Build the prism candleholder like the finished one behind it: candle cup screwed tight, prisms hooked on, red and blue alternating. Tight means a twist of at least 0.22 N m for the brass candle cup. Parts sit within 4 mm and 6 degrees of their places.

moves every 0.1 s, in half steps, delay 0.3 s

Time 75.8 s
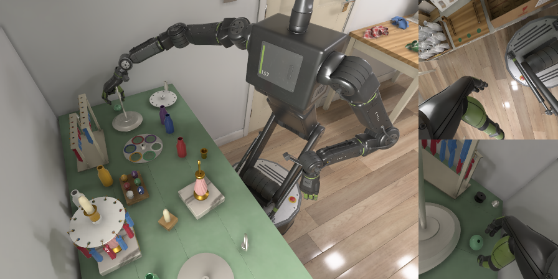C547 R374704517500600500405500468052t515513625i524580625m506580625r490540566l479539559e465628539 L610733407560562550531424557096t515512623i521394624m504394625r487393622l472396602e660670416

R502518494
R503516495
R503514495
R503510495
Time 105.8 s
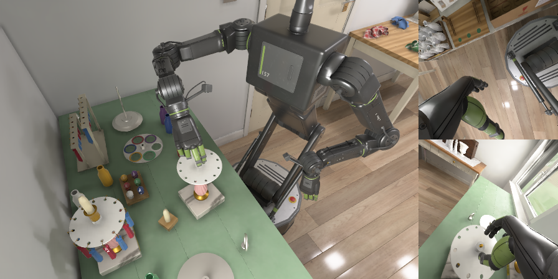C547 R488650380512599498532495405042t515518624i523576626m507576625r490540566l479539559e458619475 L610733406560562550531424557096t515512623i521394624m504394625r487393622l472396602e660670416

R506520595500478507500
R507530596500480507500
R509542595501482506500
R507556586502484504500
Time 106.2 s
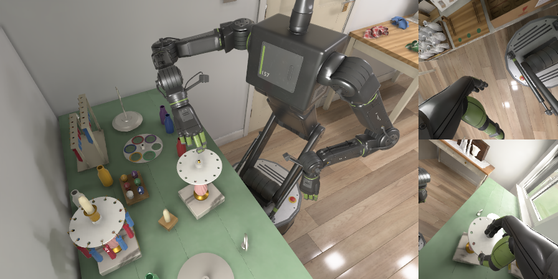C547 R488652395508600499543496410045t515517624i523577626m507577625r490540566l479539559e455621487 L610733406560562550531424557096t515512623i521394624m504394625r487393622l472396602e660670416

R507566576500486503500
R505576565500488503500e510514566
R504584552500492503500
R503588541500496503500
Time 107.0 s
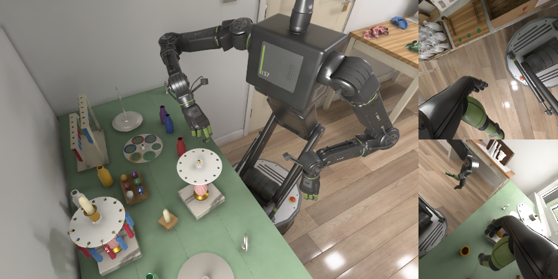C547 R490680428500600500560500420045t515517624i523577626m507577625r490540566l479539559e457629518 L610733407560562550531424557096t515512623i521394624m504394625r487393622l472396602e660670416

R500536500
R501518498
hold
R500498500
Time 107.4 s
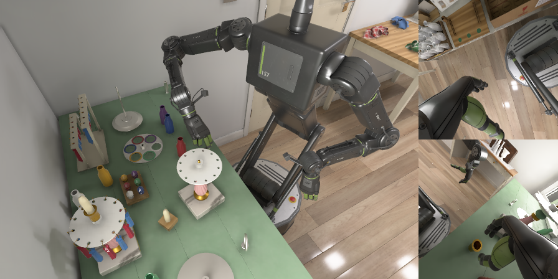C547 R490695430500600500561500421045t515517624i523577626m507577625r490540566l479539559e460635520 L610733407560562550531424557096t515512623i521394624m504394625r487393622l472396602e660670416

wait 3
R501500498
R500500497
hold
hold
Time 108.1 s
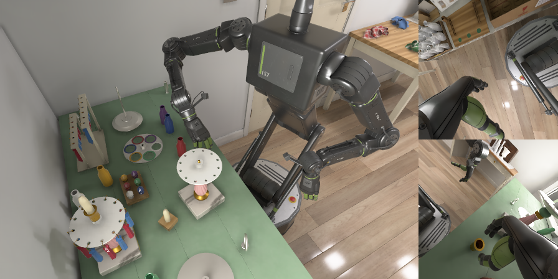C547 R490697430500600500561500421045t515517624i523577626m507577625r490540566l479539559e460636519 L610733407560562550531424557096t515512623i521394624m504394625r487393622l472396602e660670416

R501498498
hold
R502506501
R503520502
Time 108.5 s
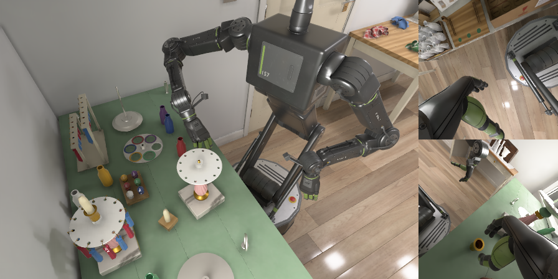C547 R490697430500600500561500421045t515517624i523577626m507577625r490540566l479539559e460636519 L610733407560562550531424557096t515512623i521394624m504394625r487393622l472396602e660670416

R504528501
R503526502
R503524502
R503522502
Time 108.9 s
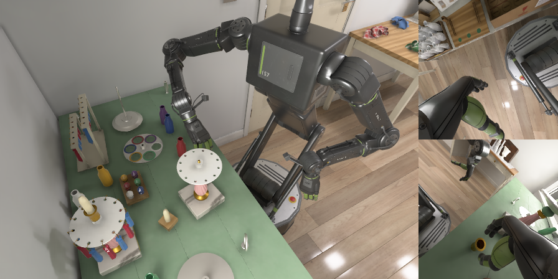C547 R490700430500600500561500421045t515517624i523577626m507577625r490540566l479539559e460637519 L610733407560562550531424557096t515512623i521394624m504394625r487393622l472396602e660670416

R505520503
R503516502
R502512501
hold
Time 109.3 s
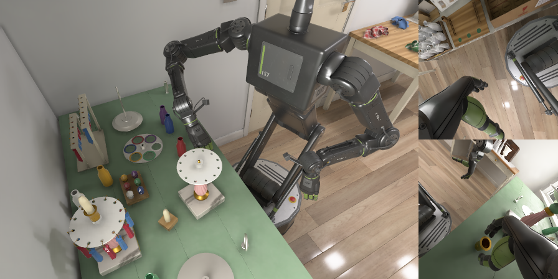C547 R491706430500600500561500421045t515517624i523577626m507577625r490540566l479539559e461639519 L610733407560562550531424557096t515512623i521394624m504394625r487393622l472396602e660670416

hold
hold
Rt500505500i500495500m500495500
hold
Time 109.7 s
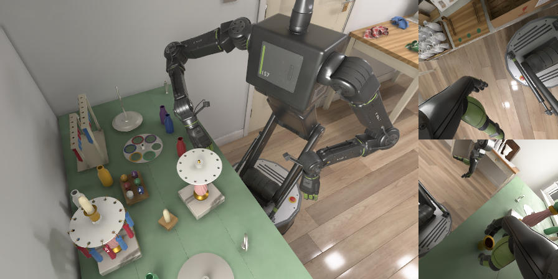C547 R491708431500600500561500421045t515517624i523577626m507577625r490540566l479539559e461640519 L610733407560562550531424557096t515512623i521394624m504394625r487393622l472396602e660670416

Rt500505500i500495500m500495500
Rt500504500i500494500m500495500
Ri500494500m500495500
Rt500503500i500494500m500495500
Rt500503500i500494500m500495500
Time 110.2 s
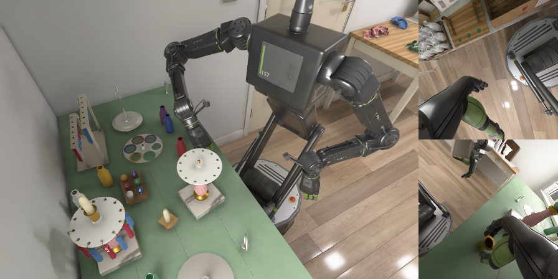C547 R491708431500600500561500421035t515522624i523572626m507572625r490540566l479539559e461640519 L610733407560562550531424557096t515512623i521394624m504394625r487393622l472396602e660670416

Rt500503500i500494500m500495500
Rt500504501i500494500m500495500
Rt500505499i500497499m500498499
Rt501516496i499493497m499494497r500500498l500500498
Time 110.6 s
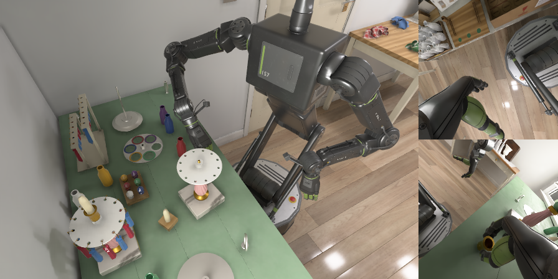C547 R491708431500600500561500421026t515525624i524565626m507566626r490540566l479539559e461640519 L610733407560562550531424557096t515512623i521394624m504394625r487393622l472396602e660670416

Rt503526491i498489496m499489495r500500497l501500497
R500492500t503528490i498487495m499487494
R500482500t503528490i498485495m500485494r500500497l501501497
R500472500t503526491r500500497
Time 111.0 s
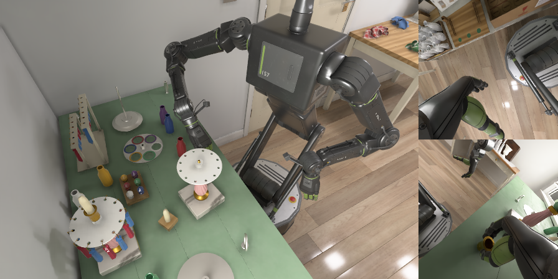C547 R491708431500600500561500421022t515526624i524562625m506565625r490540565l478539558e461640519 L610733407560562550531424557096t515512623i521394624m504394625r487393622l472396602e660670416

R501470498l500500498
R500466497t503527490r500500497l500500498
R497458498e491476499
R493448493500498500500r500501497l500501498
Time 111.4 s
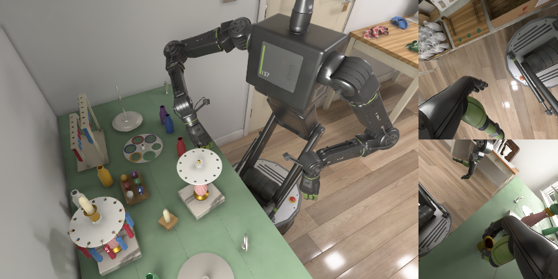C547 R491704431500600500561500421020t515527624i525562625m507564625r490540561l479540555e461639519 L610733407560562550531424557096t515512623i521394624m504394625r487393622l472396602e660670416

R486436485
R480424476500498500500
R472416467500496500500t504527490r500501498l500501498
R466414458500494500500
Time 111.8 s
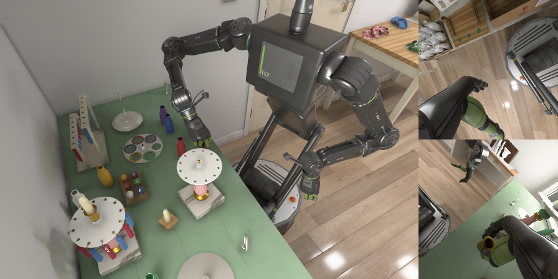C547 R490694430500600500562500421020t515527624i525562625m507564625r490541558l479541553e459635519 L610733407560562550531424557096t515512623i521394624m504394625r487393622l472396602e660670416

R465416453500492500500
R468418448500492500500r499502499
R470420442502492501500
R475422435502490501500
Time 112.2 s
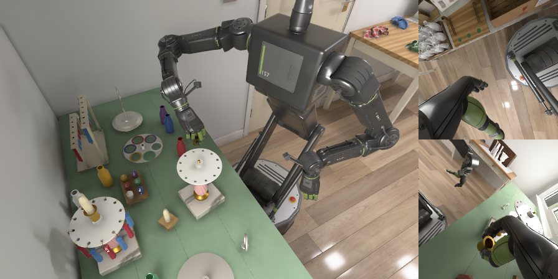C547 R484676422500600500564500423020t515528624i525562625m507564625r490542556l478542551e457630514 L610733407560562550531424557096t515512623i521394624m504394625r487393622l472396602e660670416

R482426428500486500500e497466414
R494436422500486500500
R506444416500486500500
R516454413499488502500
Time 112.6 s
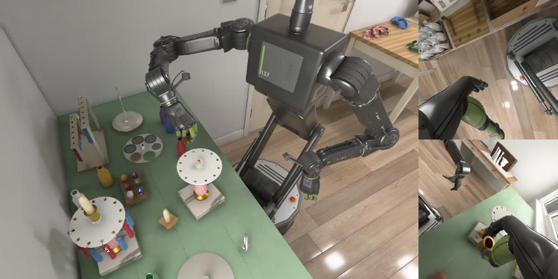C547 R477659409500600500570500428020t515528624i525562625m507564625r490543556l478542551e455625499 L610733406560562550531424557096t515512623i521394624m504394625r487393622l472396602e660670416

R524464411499490502500
R528476417499492502500
R528486427499494502500
R523494440499496502500
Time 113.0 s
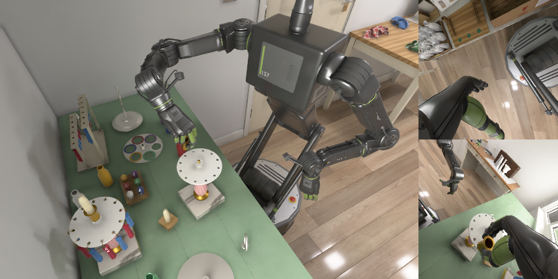C547 R479648390500600500577500436020t515528624i525562625m507564625r490543556l478542551e457618477 L610733406560562550531424557096t515512623i521394624m504394625r487393622l472396602e660670416

R517500456t505527490i496485495
R511502474500498500500
R504500491
R500498500497500500500
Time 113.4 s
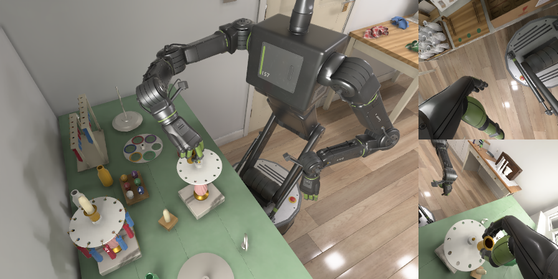C547 R484646374500600501579500439020t515528624i525562625m507564625r490543556l478542551e465615459 L610733406560562550531424557096t515512623i521394624m504394625r487393622l472396602e660670416

R499498504
Re497496505
hold
Rt501527490i498484494m499487494
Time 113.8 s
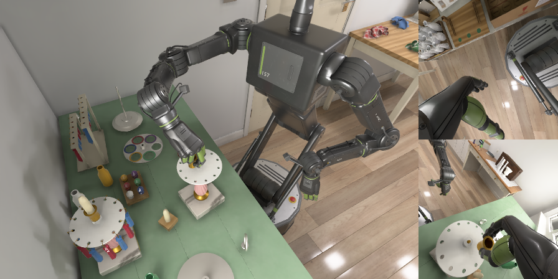C547 R485647372500600500580500440020t518527624i523562626m507563625r490543556l478542551e467615455 L610733406560562550531424557096t515512623i521394624m504394625r487393622l472396602e660670416

hold
hold
hold
R501496506
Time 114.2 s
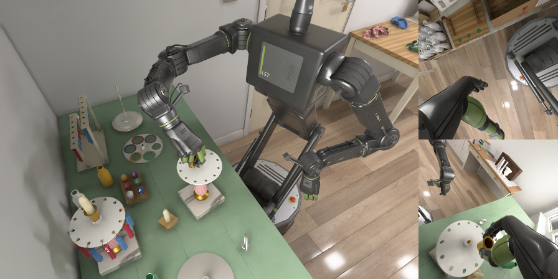C547 R485647372500600500580500440020t517527624i523562626m507563625r490543556l478542551e467614456 L610733406560562550531424557096t515512623i521394624m504394625r487393622l472396602e660670416

R500496507
hold
hold
Rt501528490
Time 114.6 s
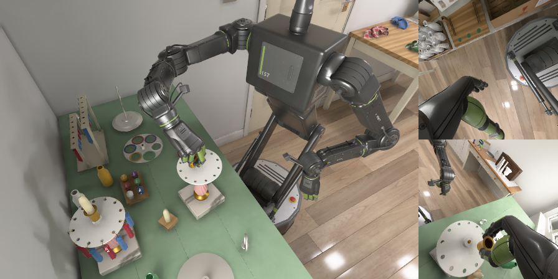C547 R485647372500600500580500440020t517527624i524562626m507563625r490543556l478542551e467614456 L610733406560562550531424557096t515512623i521394624m504394625r487393622l472396602e660670416

hold
R507498510
R513498517
R517498522
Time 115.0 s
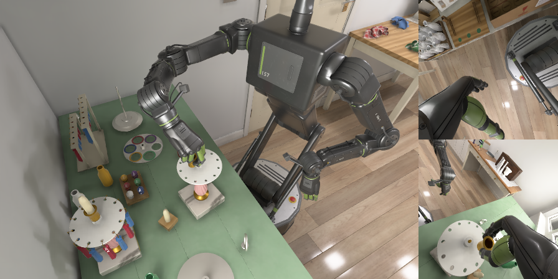C547 R485647372500600500580500440020t516527624i524562626m507563625r490543556l478542551e467614456 L610733406560562550531424557096t515512623i521394624m504394625r487393622l472396602e660670416

R517500522
R515502520501500498500
R513502517
R507504510
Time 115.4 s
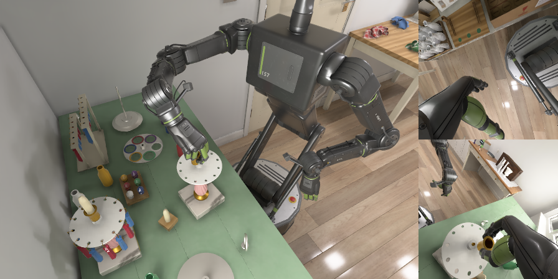C547 R488647375499600500580500440020t516527624i524562626m507564625r490543556l478542551e465615459 L610733406560562550531424557096t515512623i521394624m504394625r487393622l472396602e660670416

R503504507
R501504506
R500504503
R500504503
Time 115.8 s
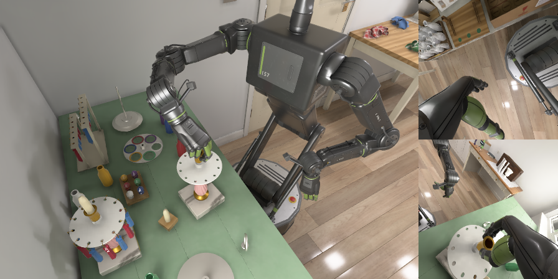C547 R490648378500600500580500440020t516527624i524562626m507564625r490543556l478542551e464617461 L610733406560562550531424557096t515512623i521394624m504394625r487393622l472396602e660671416

R500504503
R500506503
R500508503
R500508503t501528490i498486495
